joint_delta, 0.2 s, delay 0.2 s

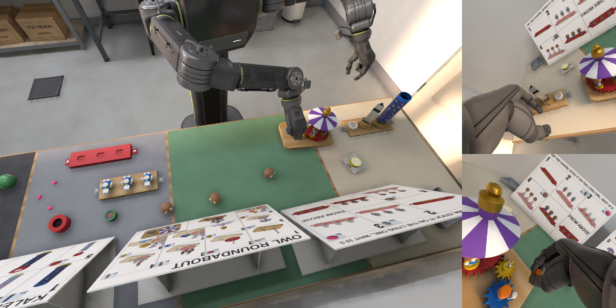R joints 97 -1 -109 90 -121 72 -76, 516 117 74, 0 6 -100, 100 -4 0, 6, tips 12 28 104, 19 44 104, 5 50 105, -8 36 47, -19 35 42. L joints 110 97 -102 130 67 -72 48, 420 396 170, 0 0 -100, -98 -21 0, 13, tips 13 -21 104, 13 -57 105, 6 -36 62, -8 -33 56, -18 -32 50. Torso joints 633. Base. Camera 841 -294 726, -45 22 -87, 40 92 3

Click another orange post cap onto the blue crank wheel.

R429447565432449554465494t500509498i499497499m499493497r500500500l500500500 L491502509493502499496501t500500500i500500500m499500500r500500499l500500500 B500500500
